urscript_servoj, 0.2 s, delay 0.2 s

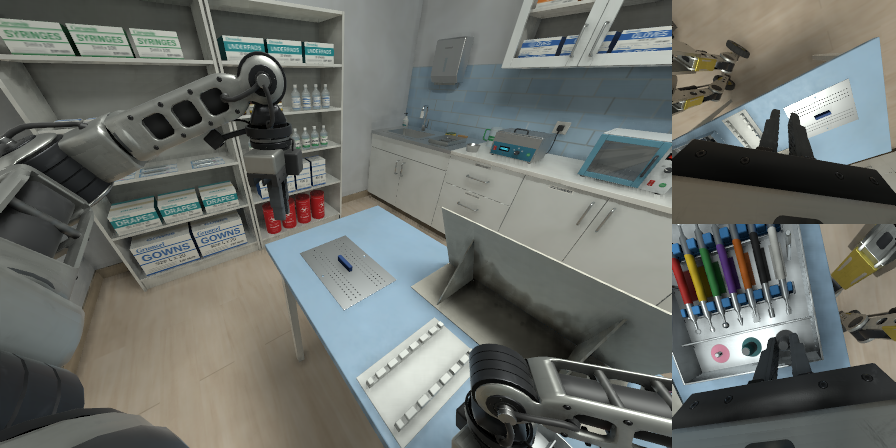R joints 78 29 -111 117 -102 86 -145, 279 -130 35, -17 -25 -95, -83 56 0, 17. L joints 101 63 -78 106 -78 110 -24, 401 301 320, 0 0 -100, 94 34 0, 14. Torso joints 481. Base. Camera 119 41 534, 74 38 -55, 46 -89 0
servoj([1.3600, 0.5060, -1.9351, 2.0420, -1.7820, 1.5009, -2.5234]) # right
rq_move(216) # right
servoj([1.7699, 1.1025, -1.3639, 1.8489, -1.3665, 1.9148, -0.4270]) # left
rq_move(223) # left
set_torso([0.481])
set_base([0.000, 0.000, 0.0000])

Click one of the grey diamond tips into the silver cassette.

servoj([1.3474, 0.5025, -1.9431, 2.0292, -1.7975, 1.4900, -2.5268]) # right
rq_move(230) # right
servoj([1.7698, 1.1015, -1.3641, 1.8480, -1.3666, 1.9148, -0.4272]) # left
